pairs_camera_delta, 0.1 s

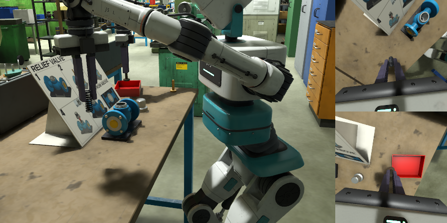R -194 -193 1481, 2 94 34, 10 -34 94, 11. L -217 -43 871, 2 94 35, 82 -21 54, 19. Base. Camera 463, -2 -94 -35

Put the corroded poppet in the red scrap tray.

R: position x=-3 y=-10 z=+49 rotation rx=+0.5 ry=+4.6 rz=+1.9 grip=-11 | L: position x=+0 y=+0 z=+0 rotation rx=-0.1 ry=+0.1 rz=+0.0 grip=-19 | base forward=+0 left=+0 turn_left=+0.0
